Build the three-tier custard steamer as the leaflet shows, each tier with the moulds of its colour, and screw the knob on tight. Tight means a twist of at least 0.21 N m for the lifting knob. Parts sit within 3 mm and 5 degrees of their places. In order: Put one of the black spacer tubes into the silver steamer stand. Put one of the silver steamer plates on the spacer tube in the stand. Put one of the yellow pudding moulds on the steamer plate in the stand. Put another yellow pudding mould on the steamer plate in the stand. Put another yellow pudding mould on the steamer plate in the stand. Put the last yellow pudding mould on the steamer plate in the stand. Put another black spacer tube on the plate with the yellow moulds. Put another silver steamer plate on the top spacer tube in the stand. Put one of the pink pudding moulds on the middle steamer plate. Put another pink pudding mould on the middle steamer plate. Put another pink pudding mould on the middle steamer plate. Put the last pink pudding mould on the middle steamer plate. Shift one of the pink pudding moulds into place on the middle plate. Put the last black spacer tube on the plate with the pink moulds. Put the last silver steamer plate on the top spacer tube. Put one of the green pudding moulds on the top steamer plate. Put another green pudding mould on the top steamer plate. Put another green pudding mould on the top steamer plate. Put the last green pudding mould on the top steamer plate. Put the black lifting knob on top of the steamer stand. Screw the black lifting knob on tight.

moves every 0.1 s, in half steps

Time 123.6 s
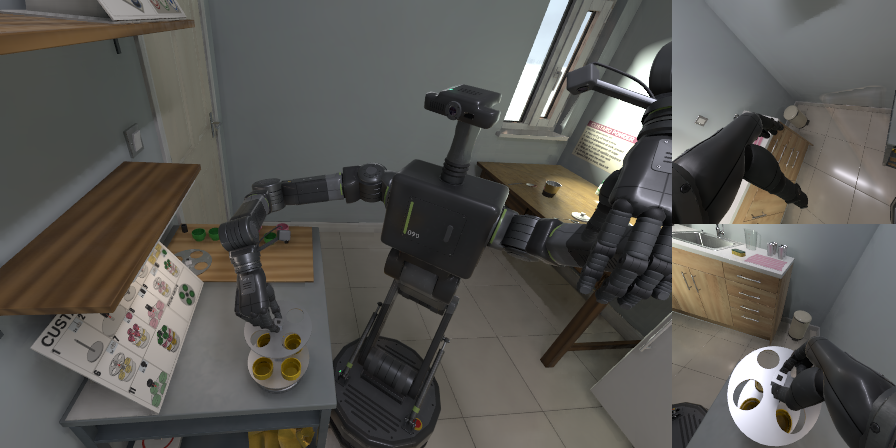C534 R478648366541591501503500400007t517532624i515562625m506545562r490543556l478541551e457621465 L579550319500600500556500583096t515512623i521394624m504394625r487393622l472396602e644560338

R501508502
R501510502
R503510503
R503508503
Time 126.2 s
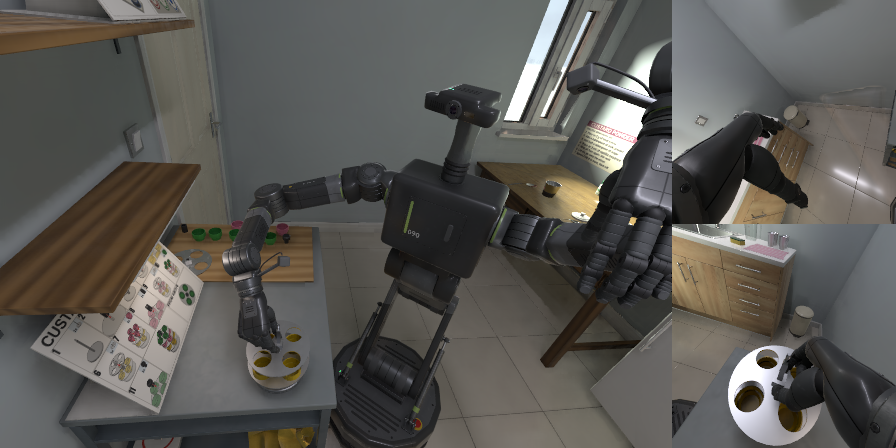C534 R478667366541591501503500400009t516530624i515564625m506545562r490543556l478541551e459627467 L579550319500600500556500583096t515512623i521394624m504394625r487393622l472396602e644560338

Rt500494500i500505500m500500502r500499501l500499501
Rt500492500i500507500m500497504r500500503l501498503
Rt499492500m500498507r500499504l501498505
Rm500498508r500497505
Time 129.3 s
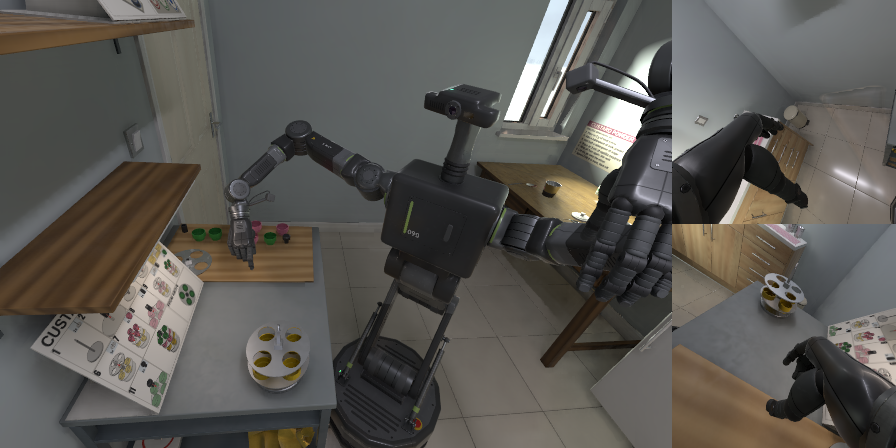C534 R445668444514599501514499401040t515509624i515584625m506544574r490540566l479539559e477590522 L579550319500600500556500583096t515512623i521394624m504394625r487393622l472396602e644560338

R472506614499496511500
R474506613499496511500
R474506613500494510500
R474506613500494510500
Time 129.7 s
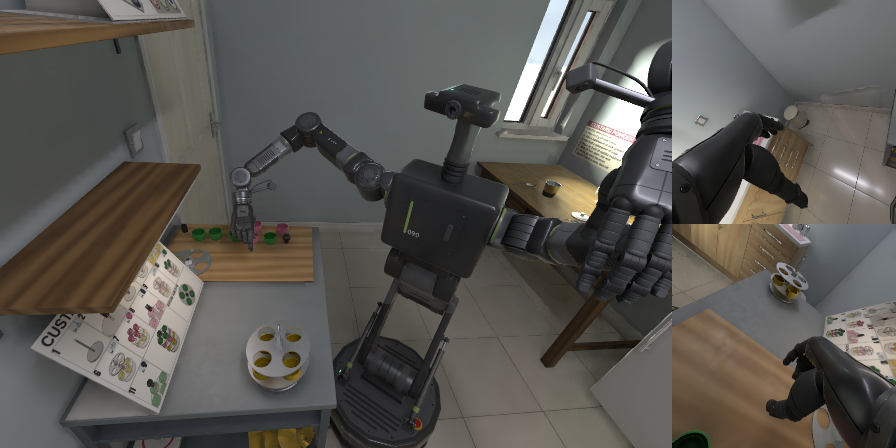C534 R439669468506600500516499401040t515509624i515584625m506544574r490540566l479539559e485585528 L579550320500600500556500583096t515512623i521394624m504394625r487393622l472396602e644560338

R474506613500496510500e530508527
R476508606501498507500e529524528
R479512590502498506500e518532522
R484516565501498504500
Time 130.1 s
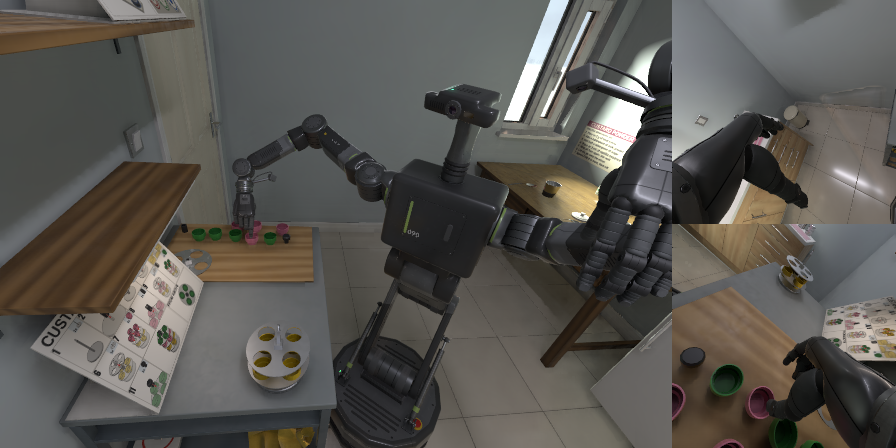C534 R434671489501600500518499402040t515509624i515584625m506544574r490540566l479539559e490589533 L579550320500600500556500583096t515512623i521394624m504394625r487393622l472396602e644560338

R491518533
R498516507
hold
hold
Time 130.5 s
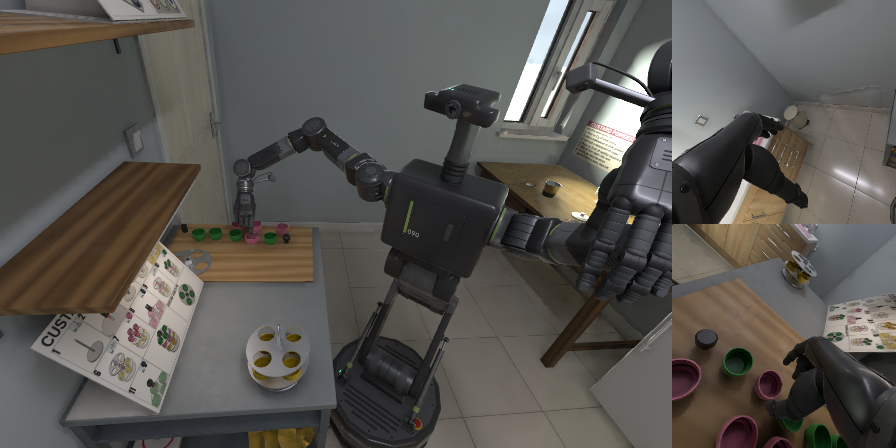C534 R433674494500600500519500402040t515509624i515584625m506544574r490540566l479539559e490591534 L579550320500600500556500583096t515512623i521394624m504394625r487393622l472396602e644560338

hold
R502498499
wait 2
R499498496
R499498493
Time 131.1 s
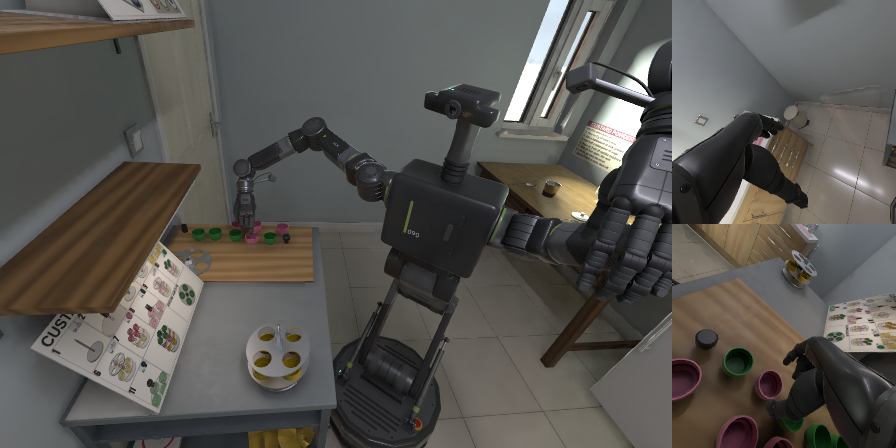C534 R433675494500600500519500402040t515509624i515584625m506544574r490540566l479539559e490591534 L579550320500600500556500583096t515512623i521394624m504394625r487393622l472396602e644560338

hold
hold
hold
R500510497
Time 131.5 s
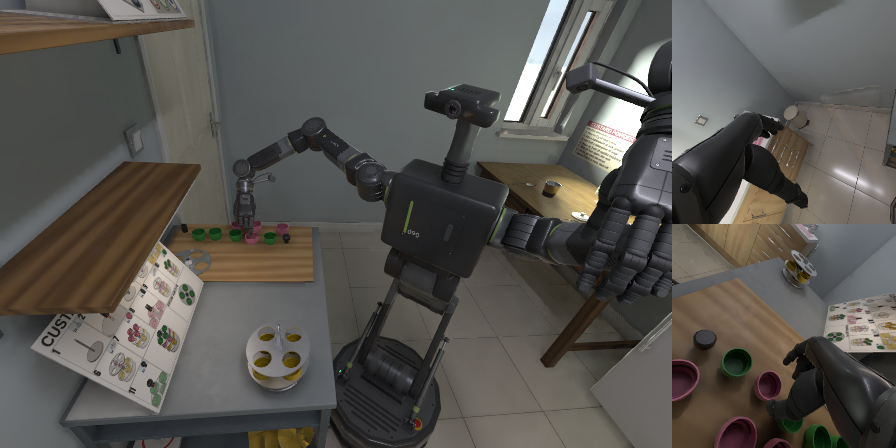C534 R433675493500600500519500402040t515509624i515584625m506544574r490540566l479539559e490591534 L579550320500600500556500583096t515512623i521394624m504394625r487393622l472396602e644560338

R500524497e493516498
R499538496e490528498
R499544496t500504500i500498500e489528496
R500536497t500506500i500495500
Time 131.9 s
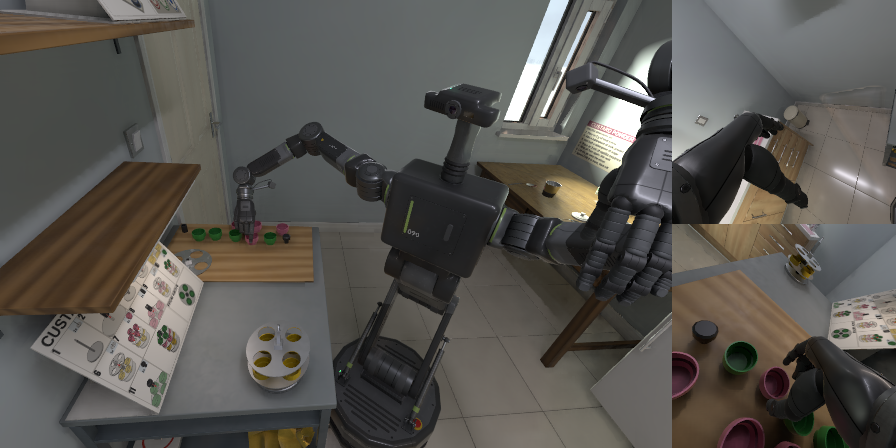C534 R432683493500600500519500402038t515511624i515583625m506544574r490540566l479539559e488595533 L579550320500600499556500583096t515512623i521394624m504394625r487393622l472396602e644560338

R502522499
R502508499t500504500i500495500
Rt500503500i500495500
Rt500503500i500495500
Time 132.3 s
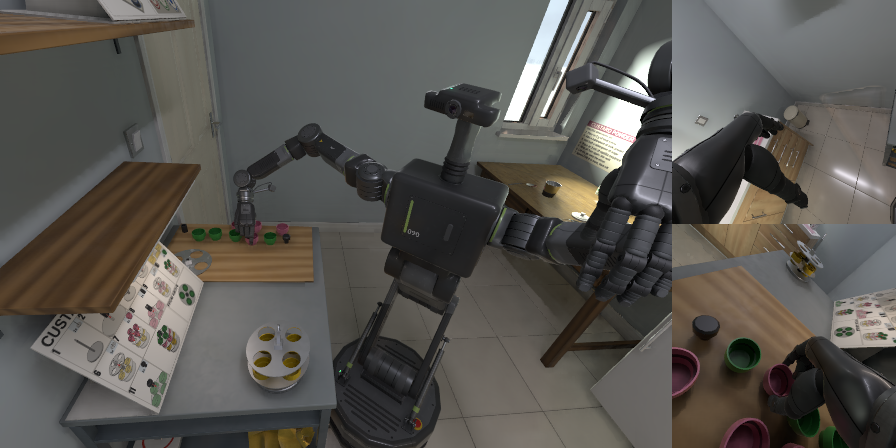C534 R432685493500600500519500402030t515515624i515578626m506544574r490540566l479539559e487596532 L579550320500600499556500583096t515512623i521394624m504394625r487393622l472396602e644560338

Rt500499500i500498500
Rt500504500i500496500m500500499
R501490494t500508499i500492499m500500497r500500497l500500498
R501478486t501511499i501491499
R510468465t500512498i501489498m500500497r500500497l501500497
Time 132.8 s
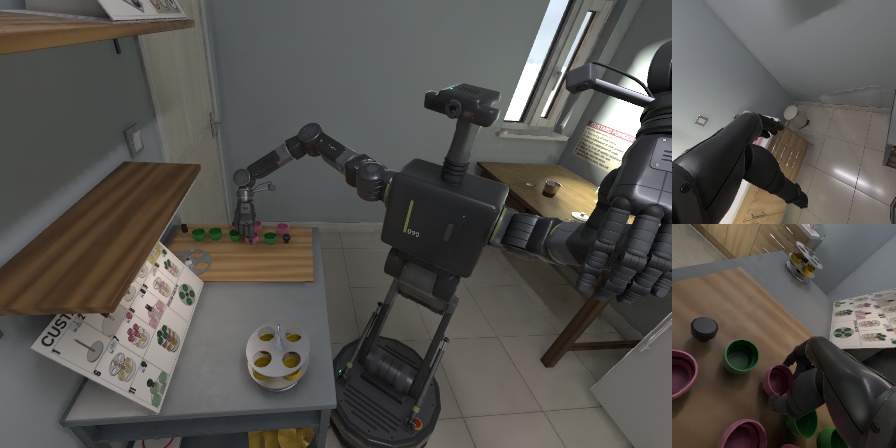C534 R432683492500600500519500402028t515516624i515576626m506544572r490540564l479539558e487596533 L579550320500600500556500583096t515512623i521394624m504394625r487393622l472396602e644560338

R524466438m500500497r500500497
R538468414i501489498m500500497r500500497l501501498
R547470399500502500500m500500497r500500497l500500498
R550472394500504500500
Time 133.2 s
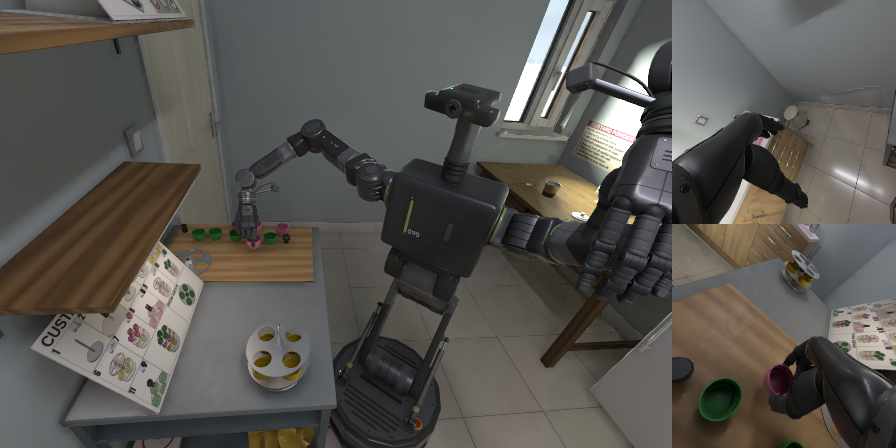C534 R439677477500600500519500402028t515517624i515575625m506544568r490540561l479540555e489592534 L579550320500600499556500583096t515512623i521394624m504394625r487393622l472396602e644560338

R550474391500504500500m500500497r500500497l500500498
R550474391
R550474391500504500500m500500497r500501497l500501498
R550472391
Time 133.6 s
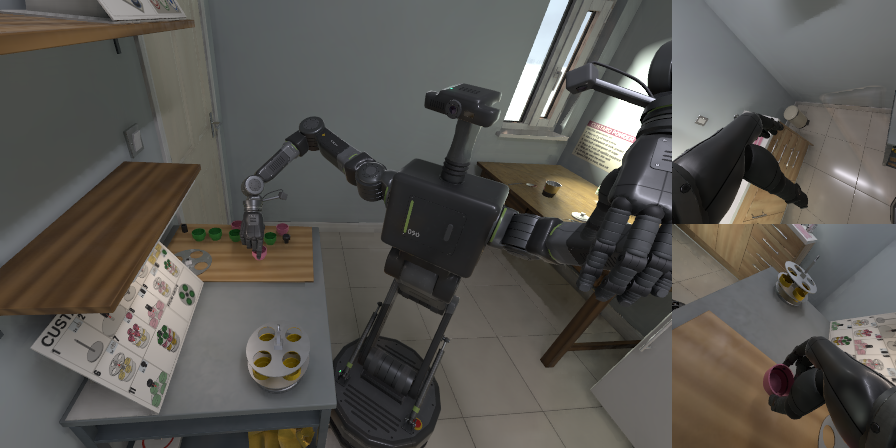C534 R448673458500600501517501401028t515517624i515575625m506544566r490540558l479540553e487590531 L579550320500600500556500583096t515512623i521394624m504394625r487393622l472396602e644560338

R550472391499504498500m500501498l500501499
R550472391499504498500
R551474393500504500500m500501499r499501499l500501499
R553474391498504501500
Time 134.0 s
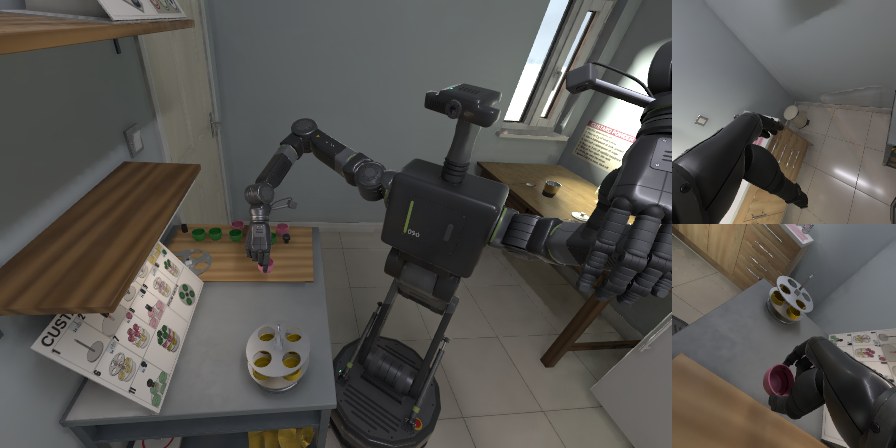C534 R459667434500600501514501401028t515517624i515575625m506545563r490541557l478541552e479591524 L579550319500600499556500583096t515512623i521394624m504394625r487393622l472396602e644560338

R551474393498506501500
R550474394499506498500r500502499
R551474393
R551472393500504500500
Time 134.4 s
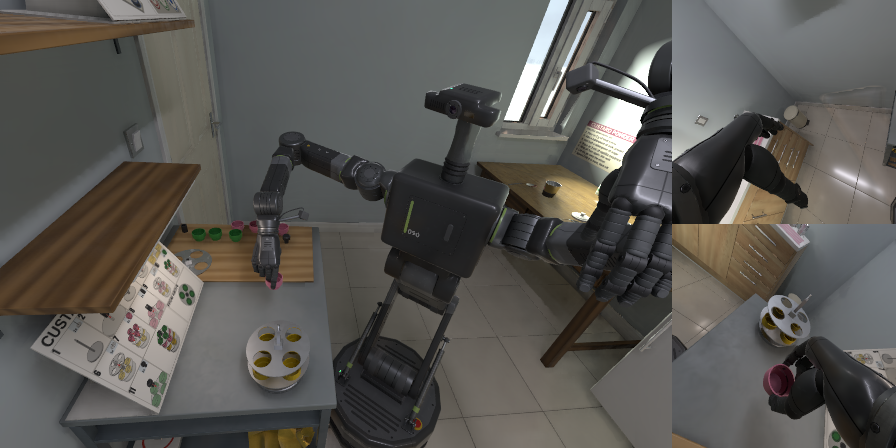C534 R468663416500600501511501401028t515517624i515575625m506545563r490543556l478541551e469601513 L579550319500600499556500583096t515512623i521394624m504394625r487393622l472396602e644560338

R550472394500506500500
R549472392
R550474394500504500500
R550474394498504501500
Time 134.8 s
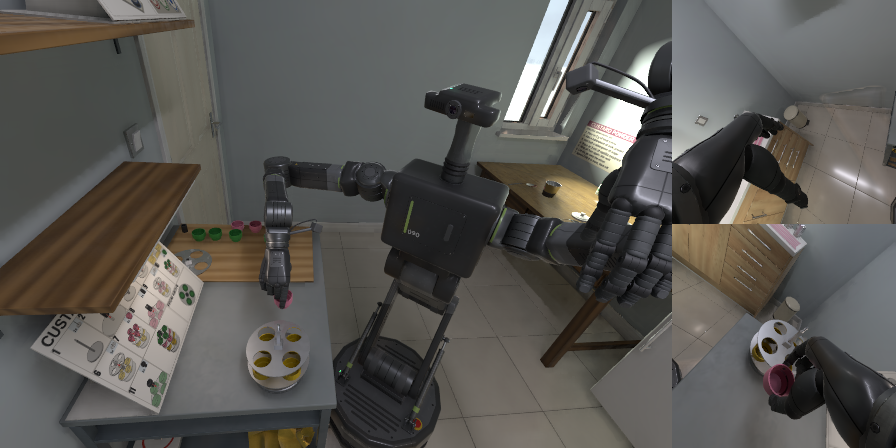C534 R479657392500600501508501400028t515517624i515575625m506545563r490543555l478541551e460616491 L579550319500600500556500583096t515512623i521394624m504394625r487393622l472396602e644560338

R553474394498504501500e483540366
R550480394500504500500e491526367
R545486391
R528504402498502501500
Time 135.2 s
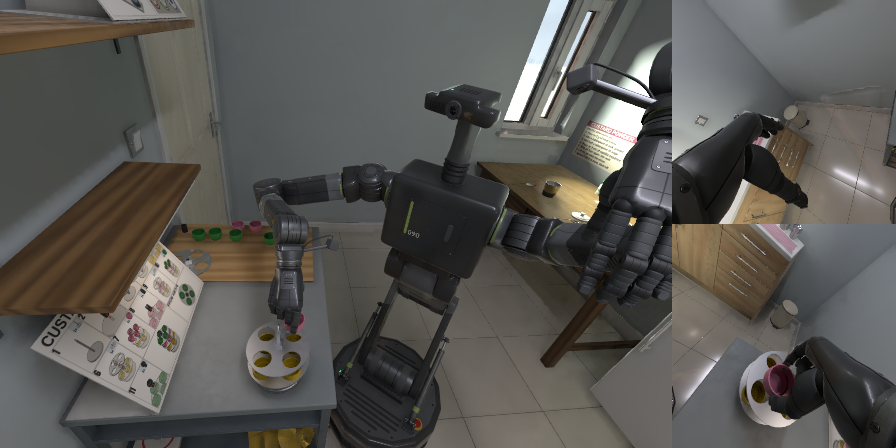C534 R488653370501600501506501400028t515517624i515575625m506545563r490543555l478541551e458622464 L579550319500600500556500583096t515512623i521394624m504394625r487393622l472396602e644560338

R506528420498502501500
R492538447
R488532473
R491518492
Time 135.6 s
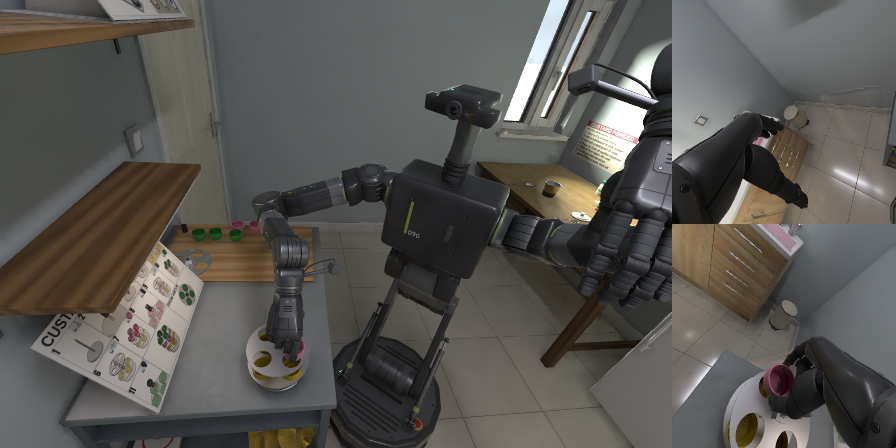C534 R489659357500600501505501400028t515517624i515575625m506545563r490543556l478541551e460626453 L579550319500600500556500583096t515512623i521394624m504394625r487393622l472396602e644560338

hold
hold
hold
hold
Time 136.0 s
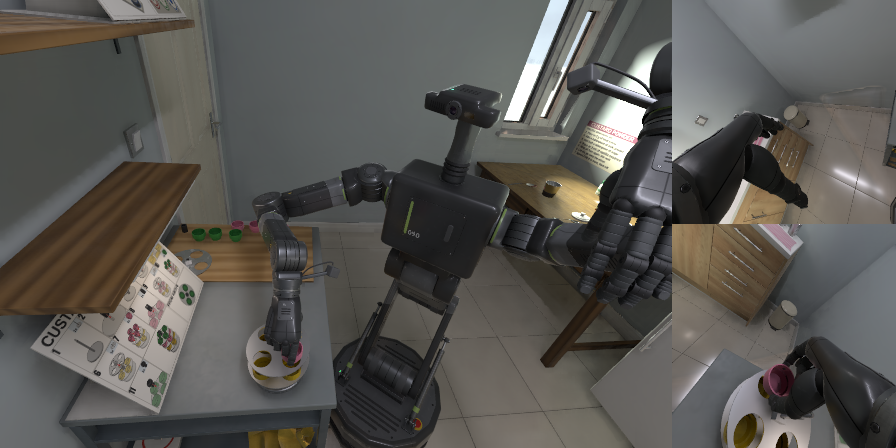C534 R488660357500600501505501400028t515517624i515575625m506545563r490543556l478541551e460627453 L579550319500600500556500583096t515512623i521394624m504394625r487393622l472396602e644560338

hold
R500498503
R499498506
hold
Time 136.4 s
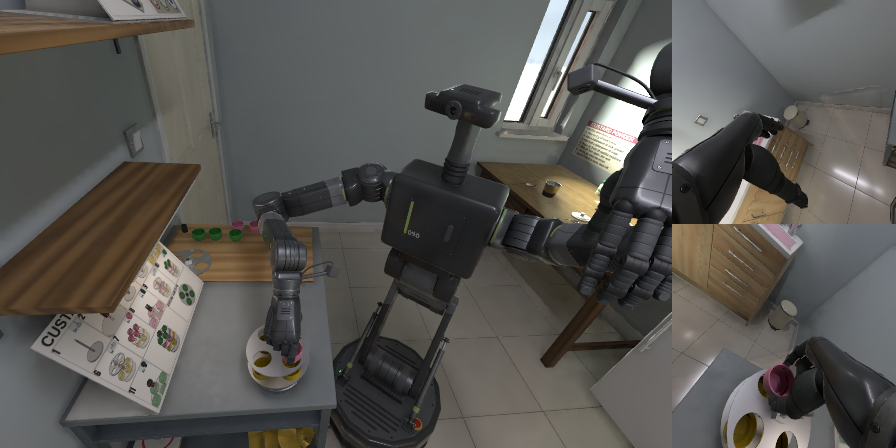C534 R488660357500600501505501400028t515517624i515575625m506545563r490543556l478541551e460627454 L579550319500600500556500583096t515512623i521394624m504394625r487393622l472396602e644560338

R501496504
hold
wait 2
R501506502
R503516500
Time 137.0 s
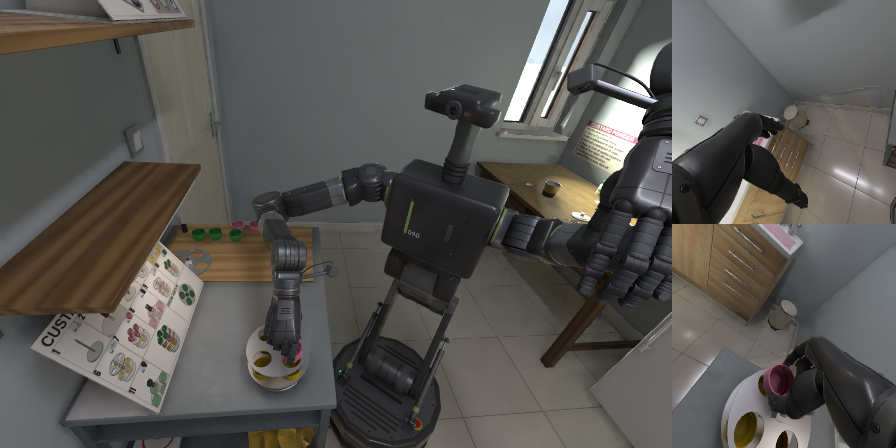C534 R488661357500600501505501400028t515517624i515575625m506545563r490543556l478541551e460627454 L579550319500600500556500583096t515512623i521394624m504394625r487393622l472396602e644560338

R503526500
R501528502
R503524503
R501514502t501508499i501492499
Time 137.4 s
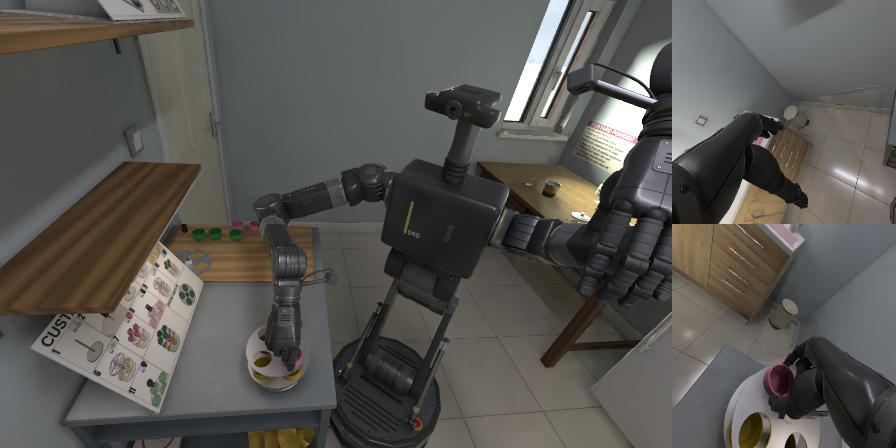C534 R488666357500600501505501400028t515517624i515575625m506545563r490543556l478541551e461629454 L579550319500600500556500583096t515512623i521394624m504394625r487393622l472396602e644560338

R501506502t500503500i500497500
Rt500499500i500501500
Rt500499500i500501500
Rt500498500i500502500
Rt500498500i500502500
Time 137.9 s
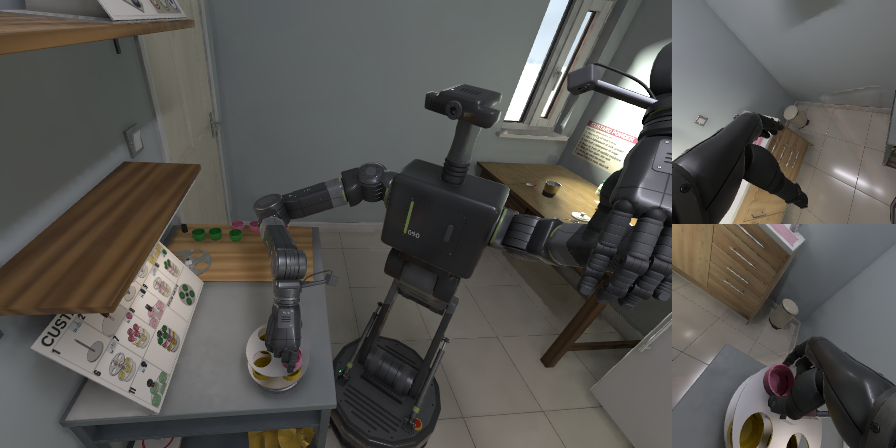C534 R488667357500600501505501400031t515515624i515577626m506545563r490543556l478541551e461630455 L579550319500600500556500583096t515512623i521394624m504394625r487393622l472396602e644560338

Rt500495500i500506500m500499502r500499501l500499501
Rt500495500i500507500m500499505r500499502l501498503
Ri500505500m500498507r500498506l501498505
Rm500499507r500499504
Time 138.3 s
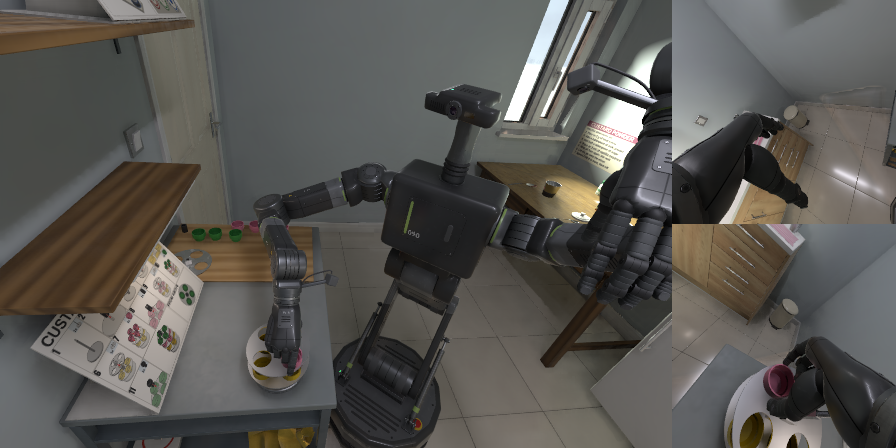C534 R488667357500600501505501400038t515510624i515583626m506544566r490542557l478540553e461630455 L579550319500600500556500583096t515512623i521394624m504394625r487393622l472396602e644560338

Rm500500506r500499507
Rl500500502
Rr500499504
Rm500500501l500500502
